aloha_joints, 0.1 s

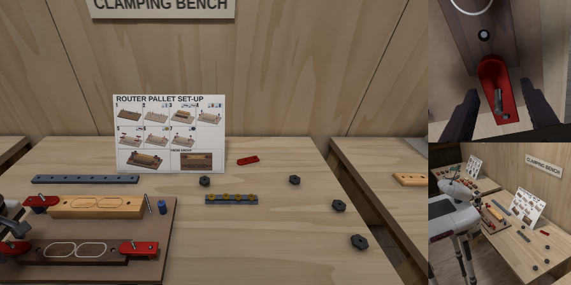R joints -107 96 92 94 95 85 102, 515 511 63, 1 20 -98, -100 0 -1, 50. Torso joints 555. Base. Head 0 37. Camera 257 0 581, 80 0 -60, 0 -100 0
[-1.863, 1.674, 1.599, 1.645, 1.663, 1.488, 1.778, 0.45, 0.555, 0.000, 0.000, 0.000, 0.000, 0.640]

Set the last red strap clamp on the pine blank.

[-1.864, 1.693, 1.572, 1.643, 1.642, 1.512, 1.784, 0.45, 0.555, 0.000, 0.000, 0.000, -0.002, 0.640]
